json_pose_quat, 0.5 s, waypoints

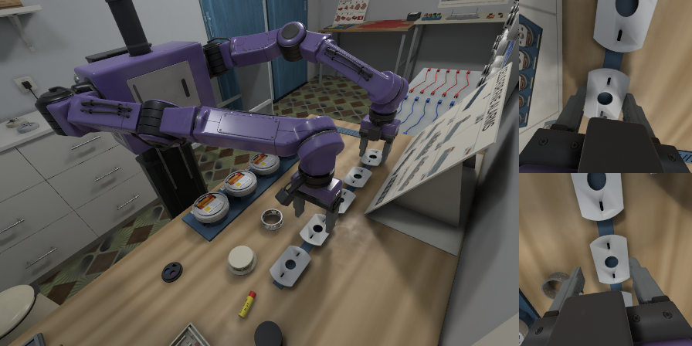R 645 0 49, 0 0 -100, 100 3 0, 70. L 648 345 24, 0 0 -100, -100 -2 0, 57. Base. Camera 829 -316 485, -58 53 -62, 74 66 -13
{"right": {"position": [0.645, 0.000, 0.049], "rotation": [0.000, 0.698, 0.717, -0.001], "gripper": 0.070}, "left": {"position": [0.648, 0.345, 0.024], "rotation": [0.001, -0.715, 0.699, 0.000], "gripper": 0.057}, "base": [0.000, 0.000, 0.000]}

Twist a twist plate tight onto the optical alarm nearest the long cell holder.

{"left": {"position": [0.643, 0.345, 0.041], "rotation": [0.000, -0.718, 0.696, 0.000], "gripper": 0.048}}
